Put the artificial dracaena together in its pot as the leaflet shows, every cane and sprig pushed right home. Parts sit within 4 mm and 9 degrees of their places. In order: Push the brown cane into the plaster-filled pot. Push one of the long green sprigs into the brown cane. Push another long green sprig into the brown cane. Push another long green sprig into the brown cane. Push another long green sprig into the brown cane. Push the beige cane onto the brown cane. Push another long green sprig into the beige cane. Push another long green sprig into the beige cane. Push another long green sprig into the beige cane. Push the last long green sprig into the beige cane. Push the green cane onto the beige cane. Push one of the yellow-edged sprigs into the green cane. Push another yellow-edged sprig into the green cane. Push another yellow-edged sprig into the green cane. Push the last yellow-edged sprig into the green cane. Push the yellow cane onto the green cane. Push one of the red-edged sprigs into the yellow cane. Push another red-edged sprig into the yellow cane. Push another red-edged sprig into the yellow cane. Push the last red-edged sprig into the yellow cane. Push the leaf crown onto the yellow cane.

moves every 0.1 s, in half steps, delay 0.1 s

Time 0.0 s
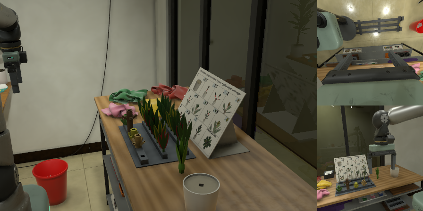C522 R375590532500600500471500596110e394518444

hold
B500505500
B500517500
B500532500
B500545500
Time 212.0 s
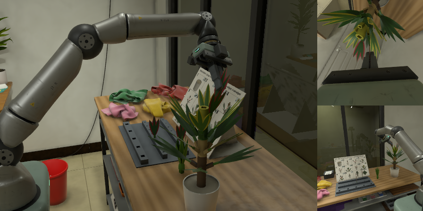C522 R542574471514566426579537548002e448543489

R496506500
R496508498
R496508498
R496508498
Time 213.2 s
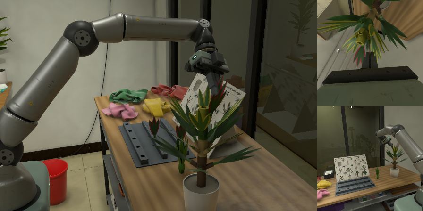C522 R540580471514566426579537548002e445540488

hold
R500504500
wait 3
R502502501500500500524
R502500501
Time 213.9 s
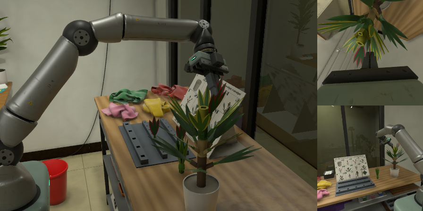C522 R540580470514566426580537548002e445540488

hold
hold
hold
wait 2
R498494508
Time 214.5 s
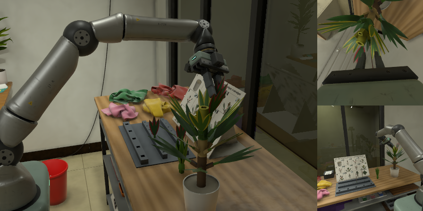C522 R540580470514565426580537548026e445540488

R497484519
R495472533
R491462545
R490458551502498501500
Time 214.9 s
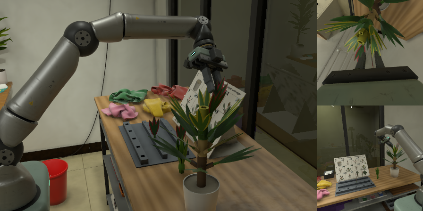C522 R540576474514566426580537548026e445541490

R491462554501496503500
R488482561504490504500
R484506573508482506500
R481530580512476508500e475482505
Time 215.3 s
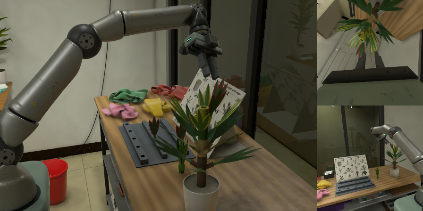C522 R537569487516567428577538552026e446543494

R481552584513470509494e472478502
R481566584515468510500
R479572583517468511500
R480576581517468511500
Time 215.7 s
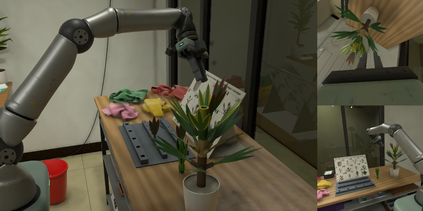C522 R533579505525575439561536570020e440540495

R479578579517468511500
R480578577515468510500
R480578577515468510500
R478578576518468509500
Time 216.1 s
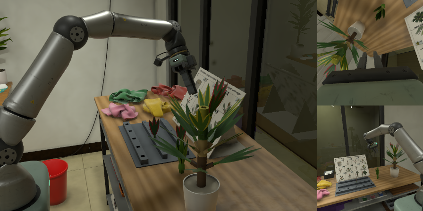C522 R528597523532584456539531587020e436538496

R480578577517470511500
R479578579517468511500
R481580580517468511500
R480576577517468511500
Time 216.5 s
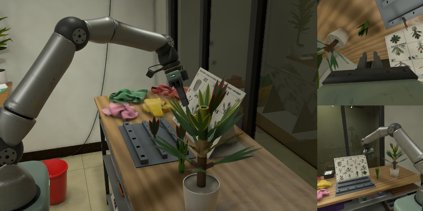C522 R523614540534591474514522597020e437539498

R481574578517468511500
R481572573517470511500
R484566568515472510500
R490556555514476507500
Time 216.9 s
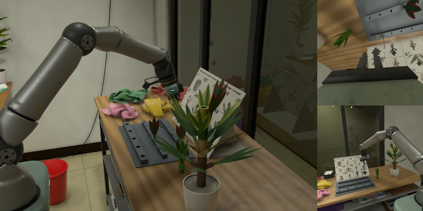C522 R519631557530595494489510599020e442544500

R496546540511480505500
R497532523507484504500
R500518513505490503500
R499508506
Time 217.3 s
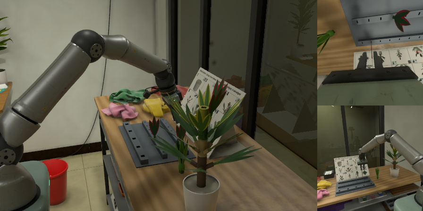C522 R517641567526597505473502596020e447549502

hold
hold
hold
R503508499
